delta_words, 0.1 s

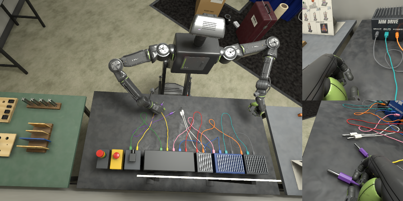R 137 1262 488, 19 93 32, 87 -1 -48, 4, tips 18 33 106, 18 61 108, 6 43 74, -10 40 66, -21 39 60. L 791 1142 414, -30 92 -24, -62 0 79, 5, tips 18 -32 107, 18 -61 108, 7 -44 74, -10 -40 66, -22 -39 60. Base. Camera 1258, 5 92 40, 100 -6 0

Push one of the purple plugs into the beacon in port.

R down 2 tipaway 0 open 1t500500500i500500500m500500500r500499500l500500500 L right 0 close 1t500500500i500500500m500500499r500500500l501500499 B500500500
